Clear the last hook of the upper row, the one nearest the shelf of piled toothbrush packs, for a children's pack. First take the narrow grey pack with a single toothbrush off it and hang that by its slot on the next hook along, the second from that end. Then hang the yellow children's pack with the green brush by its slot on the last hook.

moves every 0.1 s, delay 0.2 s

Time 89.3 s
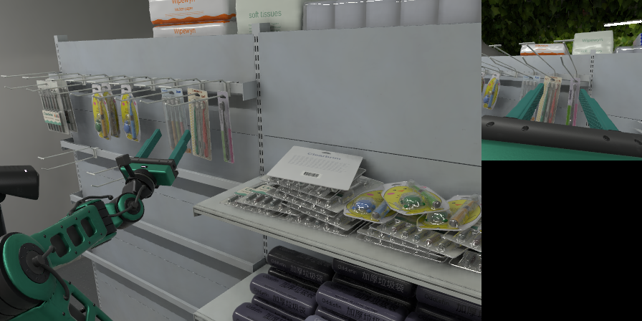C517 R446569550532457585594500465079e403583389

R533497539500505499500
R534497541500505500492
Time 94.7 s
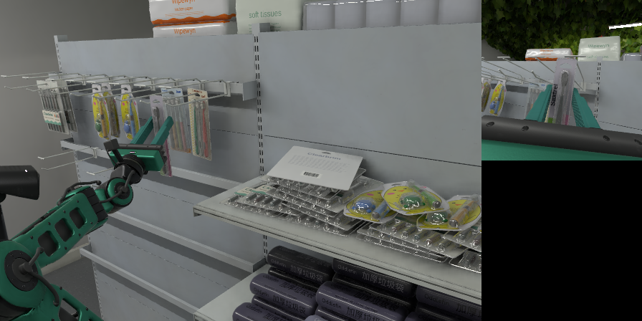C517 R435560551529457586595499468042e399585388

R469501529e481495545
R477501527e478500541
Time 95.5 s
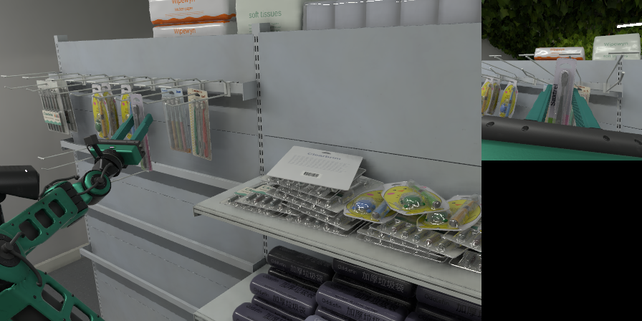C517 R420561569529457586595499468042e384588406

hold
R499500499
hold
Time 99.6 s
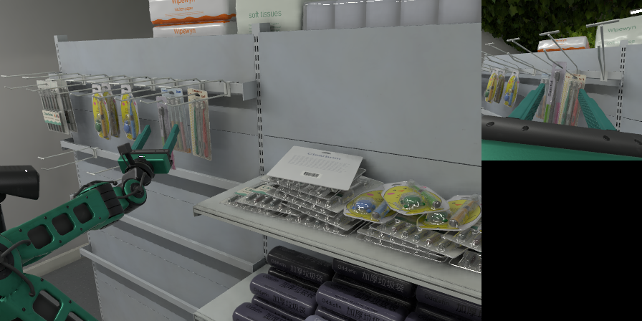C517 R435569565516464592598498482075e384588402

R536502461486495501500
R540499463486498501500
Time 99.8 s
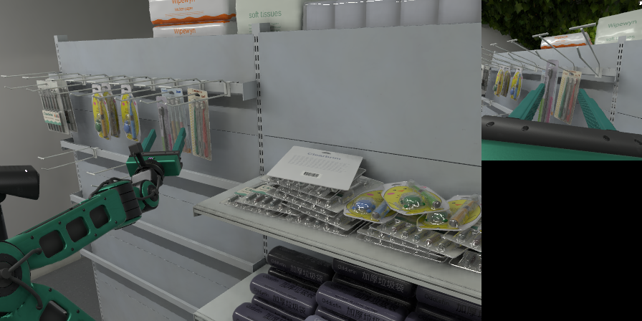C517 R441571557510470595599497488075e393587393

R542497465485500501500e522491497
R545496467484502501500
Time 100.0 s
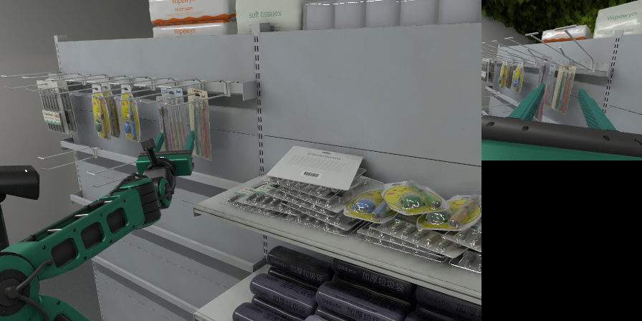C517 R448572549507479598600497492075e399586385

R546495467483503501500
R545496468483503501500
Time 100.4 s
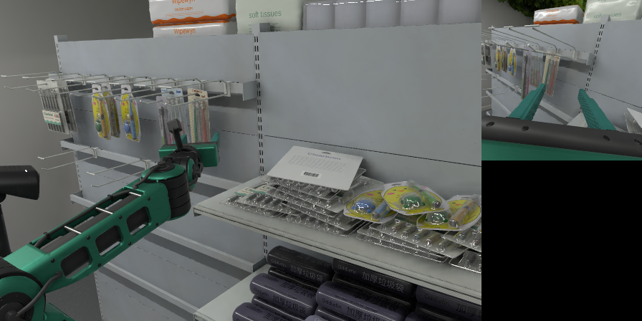C517 R466570535509501600600497491075e404587381

R543496468484504501500
R544496468484503501500
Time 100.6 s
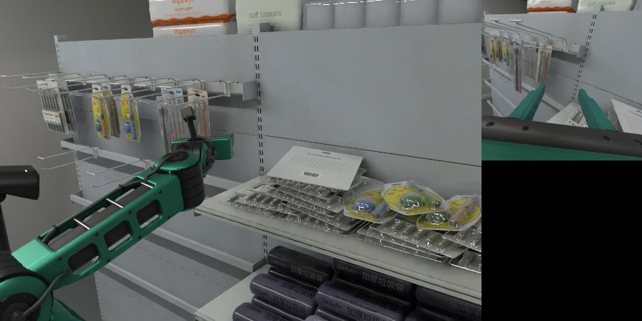C517 R476570528511512599599496490075e407585381

R546498471484503501500
R547500472485502501500
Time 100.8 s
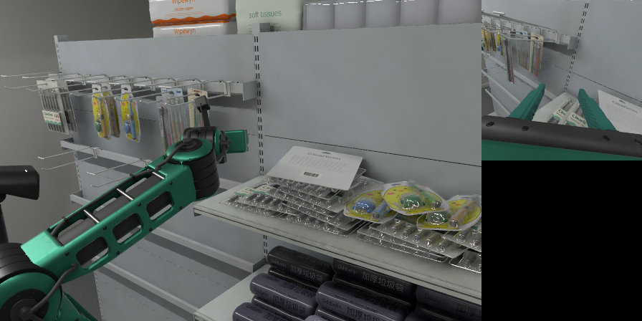C517 R485569521514523596599495487075e410583382

R549500473485502500497
R551502476485501500500
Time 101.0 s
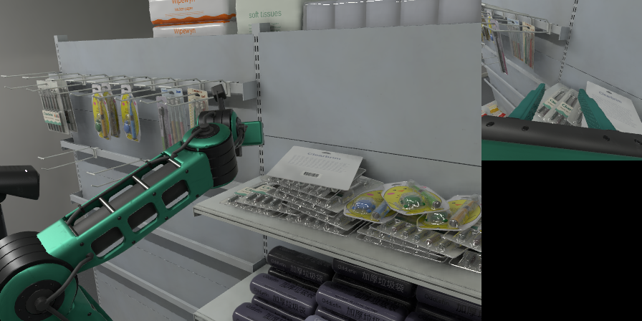C517 R494569515515534593599494486075e416580385

R551503480485501500505
R546505485488501500500
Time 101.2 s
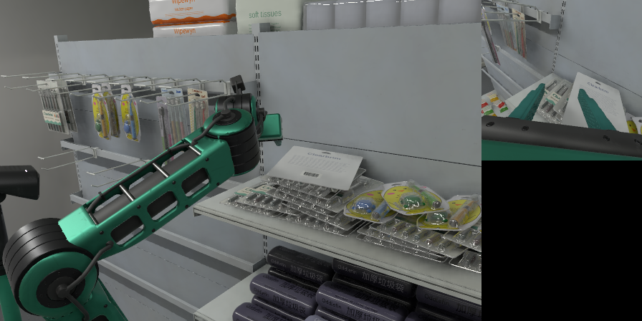C517 R504569509516544589599493486075e423576388

R534504490491501500500e541486538
R528503491493500500500e537488536
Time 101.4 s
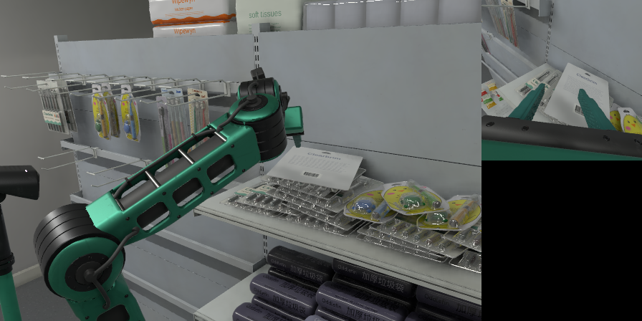C517 R515570505516553583599492486075e433573393

R527504493494500500500
R525503492495500500500
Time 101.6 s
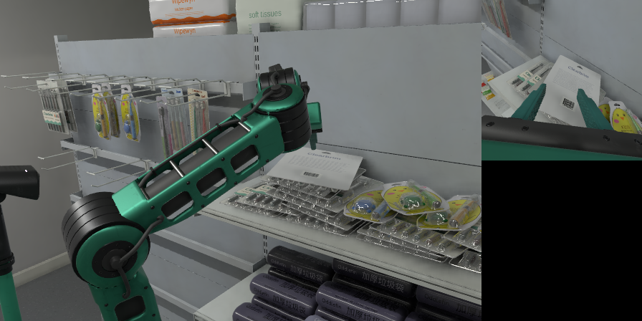C517 R523571502517558580599491486070e440571397

R520504494495500500500
R521505494494500500503e535500509
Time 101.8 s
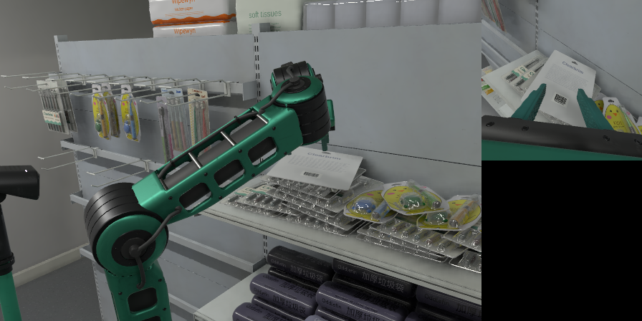C517 R527571501517561577599490486070e447570401

R520505494494500500500e534503503
R522505493495500500495e533504501
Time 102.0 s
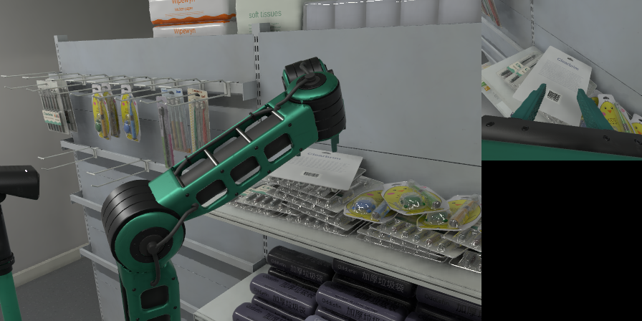C517 R534572499517565575599490487070e452570402

R526506494494500499500e534504505
R532507493493499499500e537504509
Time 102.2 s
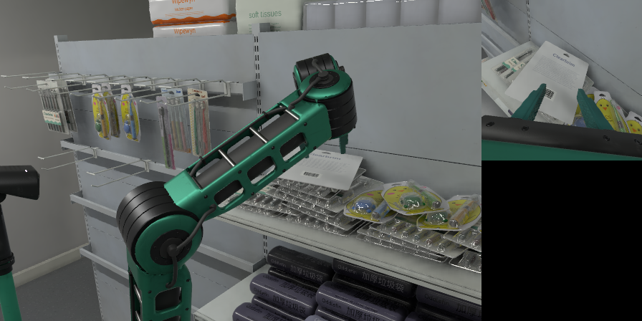C517 R538573498516568572599489488070e459571400

R535508493492499499500e538504514
R541509489491500499500e536504520
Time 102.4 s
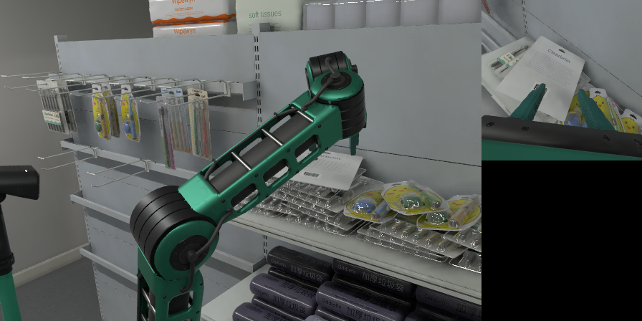C517 R544574497516571569599489488064e465572399

R544510488490500499496e535503527
R542509488491500499500e532502532
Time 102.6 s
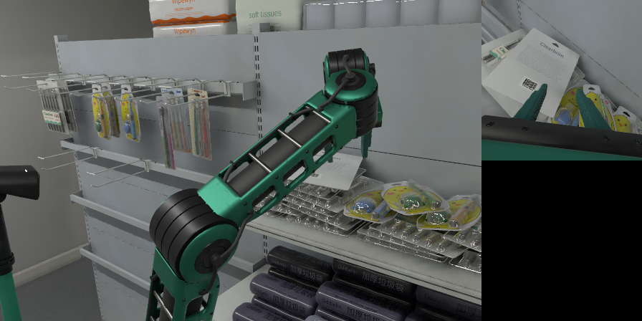C517 R551576496515575565599488490065e472573399

R538508490491500499500e529502537
R535507490492501498500e527502540
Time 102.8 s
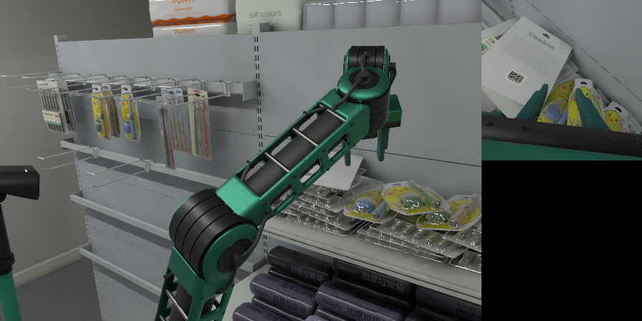C517 R558577494515578561599488491061e479574402

R534507491492501498500e529504541
R534507491492500498500e534508542
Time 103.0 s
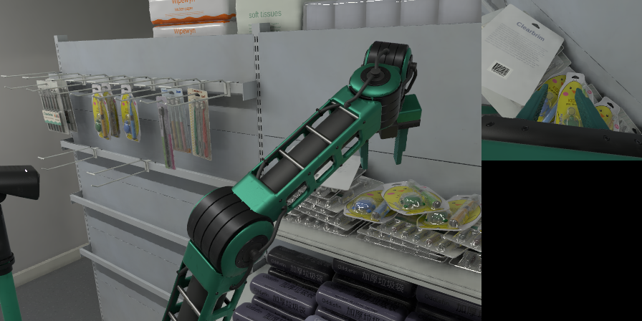C517 R569580491514583555599487494061e485575407

R531506493493500499497e536512541
R526506493494500499507e534514536
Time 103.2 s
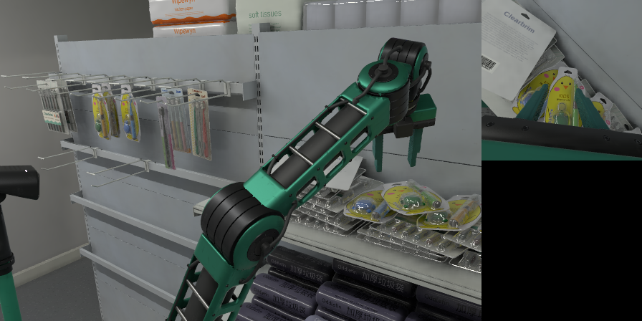C517 R576581490515585550599487494061e489576412

R517505495e528512528
R508503496498500499500e519509519
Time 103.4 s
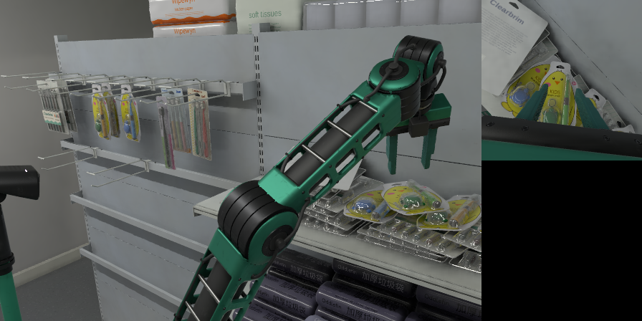C517 R583582489514588546599486495061e496578419

hold
hold
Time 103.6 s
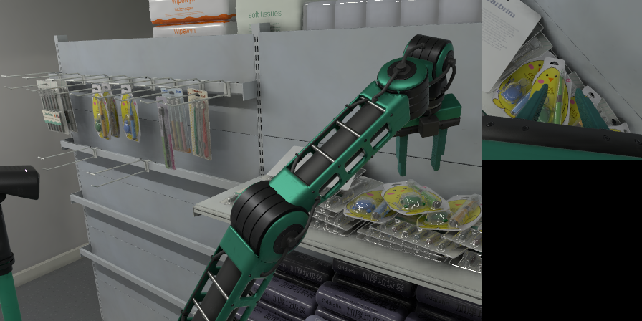C517 R587583488515589543599486496061e500579423

hold
hold
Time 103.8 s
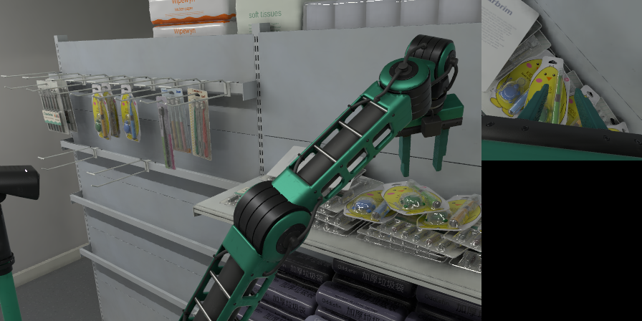C517 R588583488515589542599485496058e500580424

hold
R498510498498500499493
R498520499495500499500
R497522500495500501500
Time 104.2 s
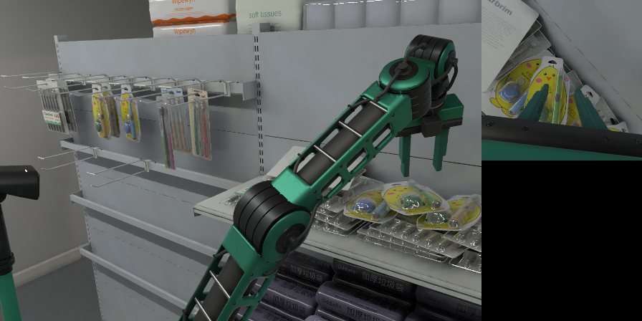C517 R588583488515589542599485496058e500580423

R498519501496500503500
R498516501497500504500
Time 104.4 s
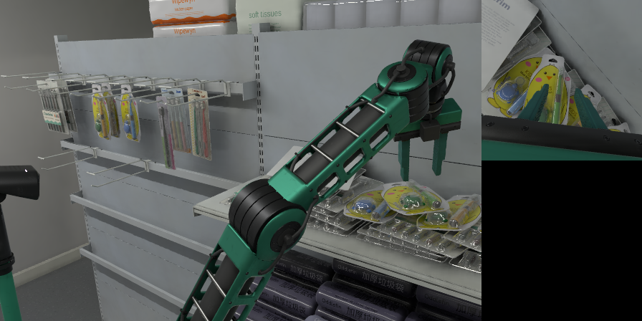C517 R588587488516591539599484497058e498578423

R498515502498500504500
R499509499499500503500
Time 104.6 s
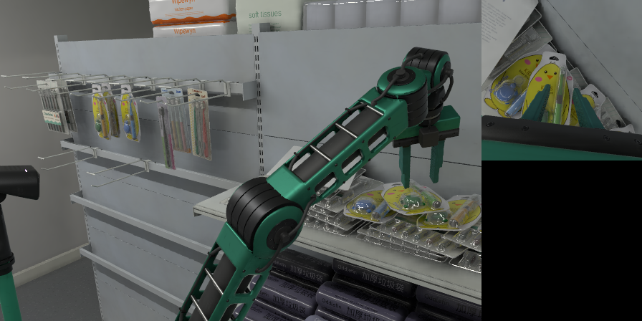C517 R588591489514592537599486497051e497578424

R499503498
hold
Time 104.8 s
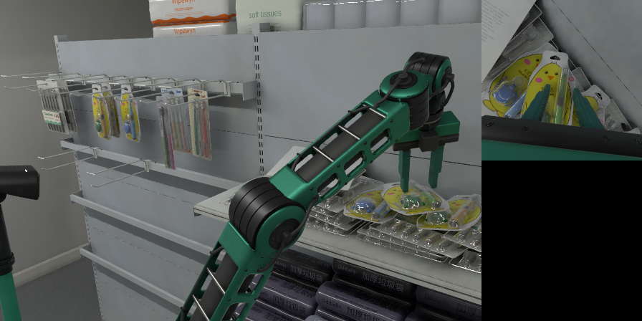C517 R588595490511593535599489497051e499579425

R498499497500500500460
R498499498500500500460
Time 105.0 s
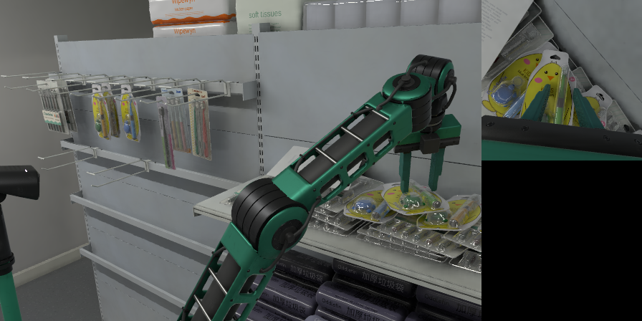C517 R588595490510593535599490498051e499579425

R498500498501500500460
hold
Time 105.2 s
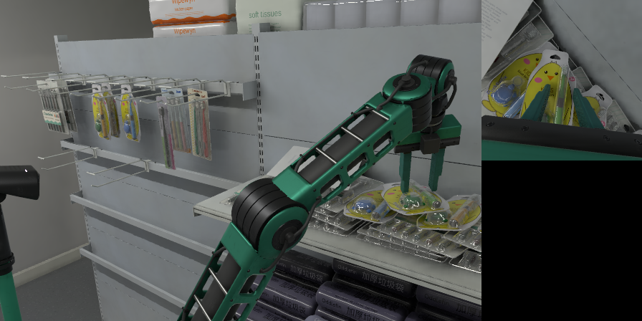C517 R588595490510593534599490498051e500579425

R499500497500500500464
R499499498500500500500
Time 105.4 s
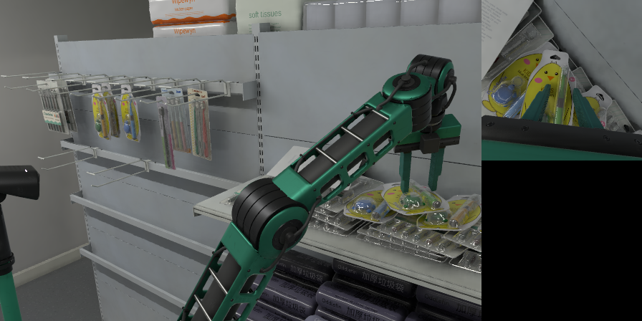C517 R588596490510593535599490498036e499579425

hold
hold
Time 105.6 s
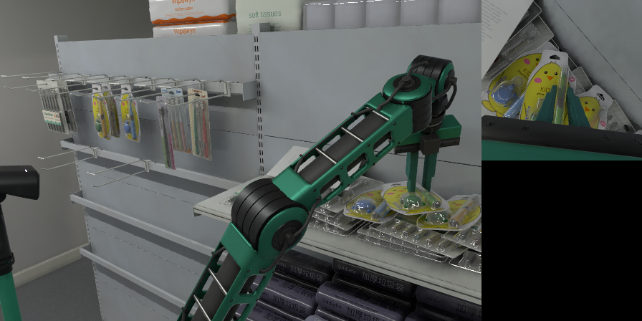C517 R588596490510593535599490498022e499579425

hold
hold
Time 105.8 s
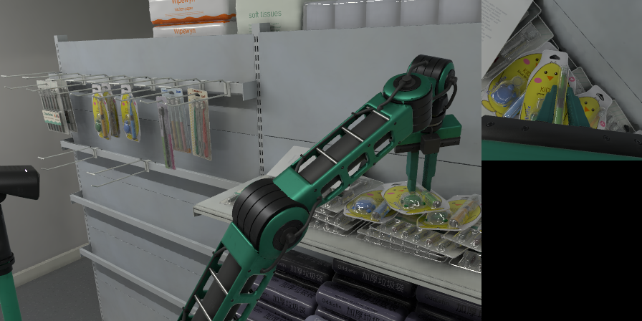C517 R588596490510593535599490498021e500579425

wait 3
Re504502513
Re501500516
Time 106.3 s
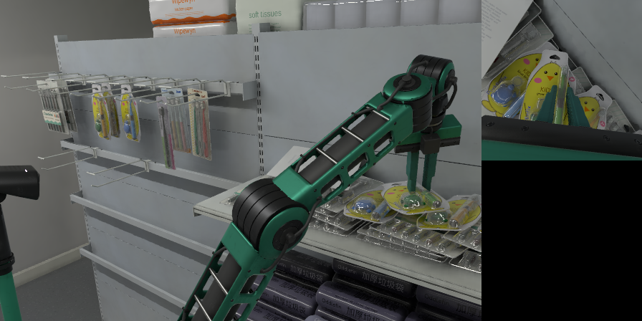C517 R588596490510593535599490498021e500579425

hold
Re501500519
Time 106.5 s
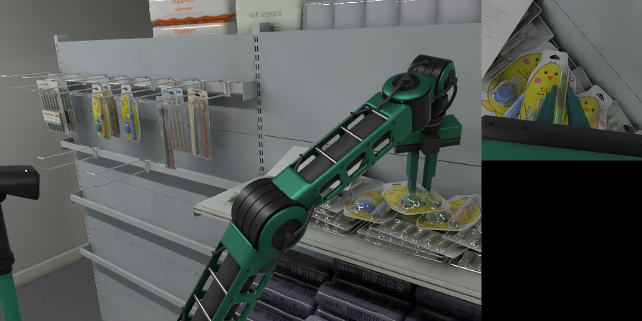C517 R588596490510593535600490498021e499579426

Re503501521
R497500498e503502523
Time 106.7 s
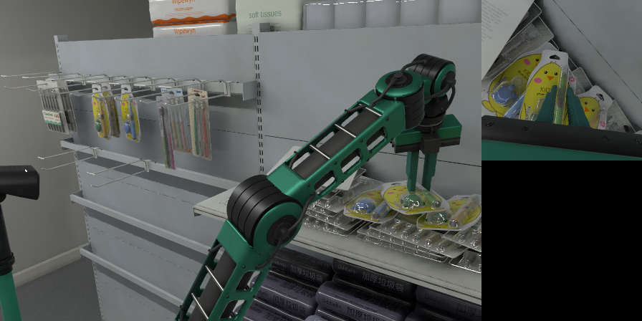C517 R588595490510593535600490498021e497578427

Re505503524
R497499498
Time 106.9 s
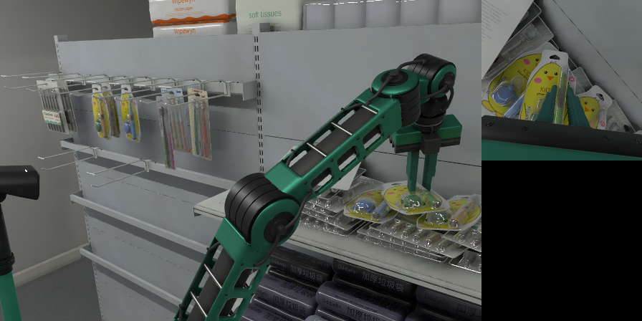C517 R588595490510593535600490498021e496577428

R497491495500500498500
R496481491502500496500
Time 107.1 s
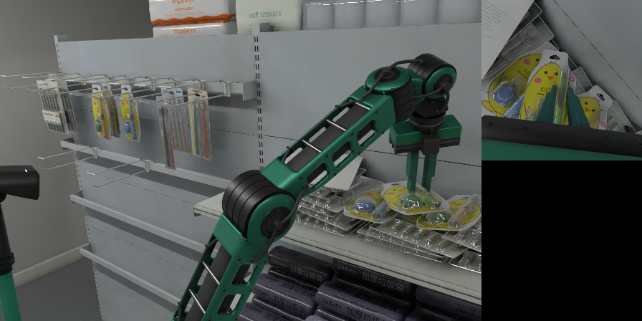C517 R588596490510593535600490498021e495577431

R492473487505501494500
R487471483508501494500e491496481
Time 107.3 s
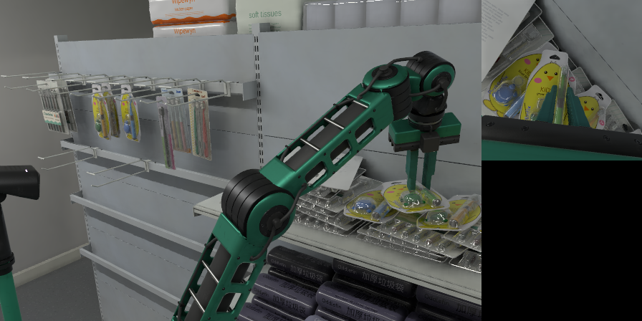C517 R588595490511593535599490498021e495577432

R483473481509501495500
R483478481510501497500
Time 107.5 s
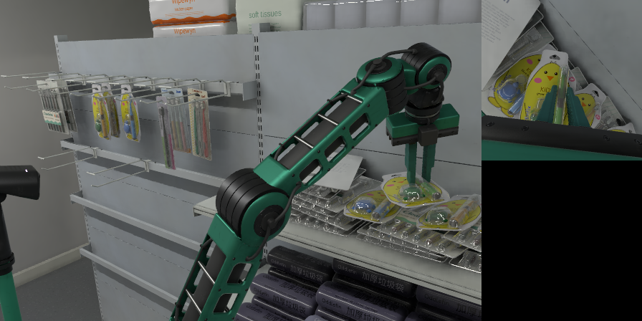C517 R586588487516591539599484497021e492576430

R482481484510501497500
R481483484509501497500
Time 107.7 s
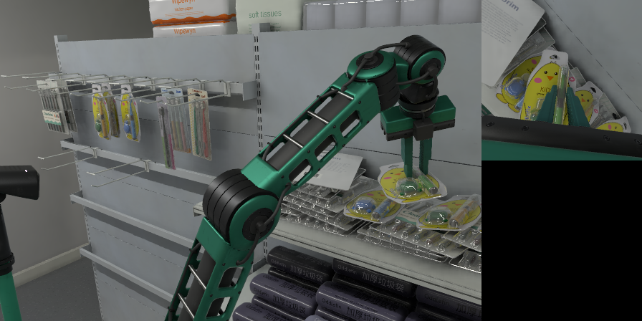C517 R583583484519588544598481495021e488574424

R477486491508501498500
R474489496508501499500
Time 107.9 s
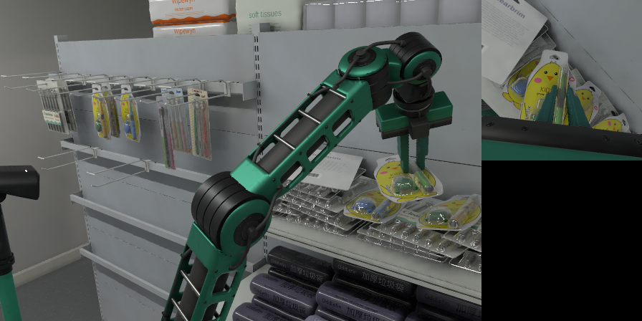C517 R580579481522584550598479492021e484573418

R471491500508501499500
R470492501509501499500
